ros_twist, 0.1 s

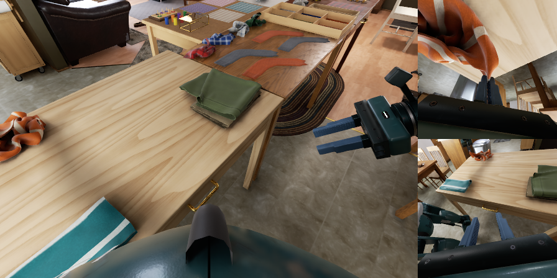R 387 -236 1038, 15 80 -58, 98 -18 0, 38. L 460 764 902, 6 48 -88, -99 12 0, 4. Base. Head 0 48. Camera 108 0 1350, 67 0 -74, 0 -100 0

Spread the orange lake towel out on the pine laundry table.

right_twist: {linear: {x: 0.000, y: -0.002, z: 0.096}, angular: {x: 0.00, y: 0.00, z: 0.00}}
right_gripper: {position: 0.038}
left_twist: {linear: {x: 0.000, y: 0.000, z: 0.094}, angular: {x: 0.00, y: 0.00, z: 0.00}}
left_gripper: {position: 0.000}
cmd_vel: {linear: {x: 0.000, y: 0.000}, angular: {z: 0.00}}
head: {pan: 0.00, tilt: 0.00}
